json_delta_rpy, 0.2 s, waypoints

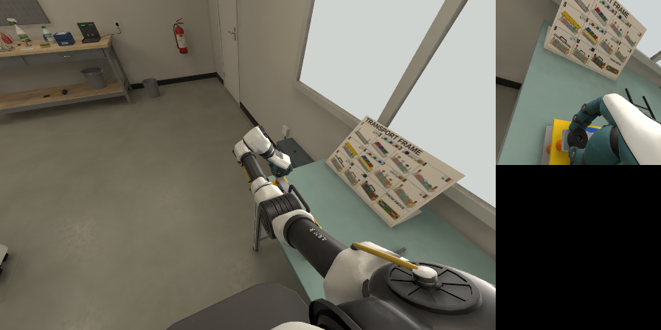R 541 -370 945, 1 0 -100, -41 -91 0, 21, tips 10 29 124, 25 61 125, 8 69 126, -10 43 56, -22 42 51. Base. Head -22 45. Camera 73 -36 1558, 65 -26 -71, -37 -93 0

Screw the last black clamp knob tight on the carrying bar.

{"arm": {"position": {"x": -5.2, "y": 1.6, "z": -0.1}, "rotation": {"roll": 0.3, "pitch": 0.5, "yaw": -1.1}, "grip": 0.23, "thumb": {"thumb_x": -0.5, "thumb_y": -2.0, "thumb_z": 0.0}, "index": {"index_x": 0.0, "index_y": 2.1, "index_z": 0.0}, "middle": {"middle_x": 0.6, "middle_y": 2.0, "middle_z": 0.0}, "ring": {"ring_x": -0.6, "ring_y": -0.4, "ring_z": 0.4}, "little": {"little_x": 0.4, "little_y": 0.0, "little_z": 0.0}}, "base": {"forward": 0.1, "left": 0.1, "turn_left": 0.0}}
